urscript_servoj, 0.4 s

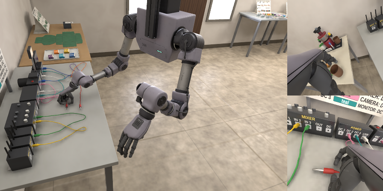R joints -4 19 89 5 -49 56, 477 -412 6, 19 29 -94, 72 -69 -6, 13, tips 16 27 108, 23 67 110, 5 43 74, -11 40 66, -27 38 60. L joints 19 13 118 13 -99 6, 522 322 262, 0 0 -100, -100 0 0, 96, tips 15 12 123, 26 -106 124, 5 -106 125, -16 -106 122, -40 -102 103. Torso joints 587. Base. Camera 907 729 897, -60 -56 -57, -71 70 6
servoj([-0.0677, 0.3270, 1.5451, 0.0891, -0.8480, 0.9819]) # right
rq_move(220) # right
set_thumb([0.016, 0.027, 0.108]) # right
set_index([0.023, 0.067, 0.110]) # right
set_middle([0.005, 0.043, 0.074]) # right
set_ring([-0.011, 0.040, 0.066]) # right
set_little([-0.027, 0.038, 0.060]) # right
servoj([0.3283, 0.2287, 2.0564, 0.2195, -1.7273, 0.1075]) # left
rq_move(0) # left
set_thumb([0.015, 0.012, 0.123]) # left
set_index([0.026, -0.106, 0.124]) # left
set_middle([0.005, -0.106, 0.125]) # left
set_ring([-0.016, -0.106, 0.122]) # left
set_little([-0.040, -0.102, 0.103]) # left
set_torso([0.587])
set_base([0.000, 0.000, 0.0000])

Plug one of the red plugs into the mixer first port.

servoj([-0.0571, 0.3150, 1.5508, 0.1035, -0.8562, 0.9363]) # right
rq_move(219) # right
set_thumb([0.016, 0.027, 0.109]) # right
set_middle([0.005, 0.043, 0.075]) # right
set_index([0.026, -0.105, 0.124]) # left
set_base([0.000, 0.000, -0.0002])
